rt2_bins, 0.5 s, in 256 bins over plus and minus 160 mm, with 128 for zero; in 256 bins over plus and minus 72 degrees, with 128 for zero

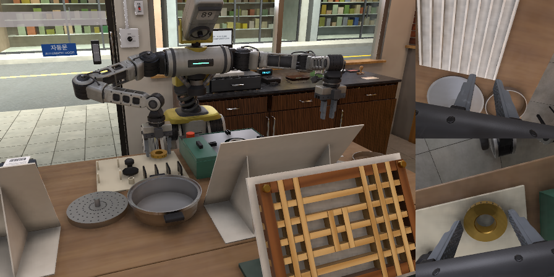R 303 -244 20, 0 0 -100, 1 100 0, 76. L 474 416 154, 1 0 -100, 1 100 0, 30. Base. Camera 1559 -443 564, -89 29 -36, 31 95 -1

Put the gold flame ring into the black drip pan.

0 128 128 128 128 128 128 115 128 128 128 128 128 128 185 128 128 128
